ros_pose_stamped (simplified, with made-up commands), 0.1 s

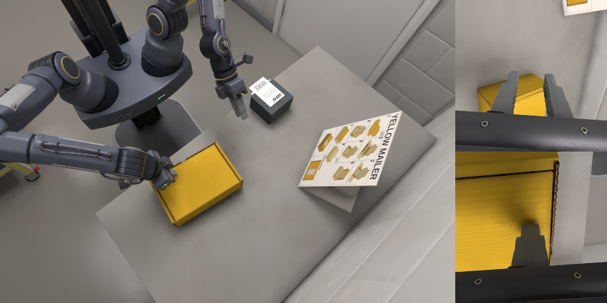R 495 -65 93, 1 34 -94, -100 2 0, 0. L 480 216 178, 65 -2 -76, 76 -2 65, 30. Base. Camera 835 -83 964, -32 22 -92, 57 82 0
right_pose: {position: {x: 0.4955, y: -0.0649, z: 0.0930}, orientation: {x: -0.687, y: 0.705, z: 0.123, w: 0.124}}
right_gripper: {position: 0.0000}
left_pose: {position: {x: 0.4801, y: 0.2158, z: 0.1783}, orientation: {x: 0.673, y: 0.655, z: 0.240, w: 0.246}}
left_gripper: {position: 0.0298}
base: {forward: 0.0000, left: 0.0000, turn_left: 0.000}

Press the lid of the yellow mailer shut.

right_pose: {position: {x: 0.4986, y: -0.0690, z: 0.1014}, orientation: {x: -0.687, y: 0.705, z: 0.122, w: 0.124}}
right_gripper: {position: 0.0003}
left_pose: {position: {x: 0.4801, y: 0.2158, z: 0.1780}, orientation: {x: 0.673, y: 0.655, z: 0.240, w: 0.246}}
base: {forward: 0.0000, left: -0.0001, turn_left: 0.000}
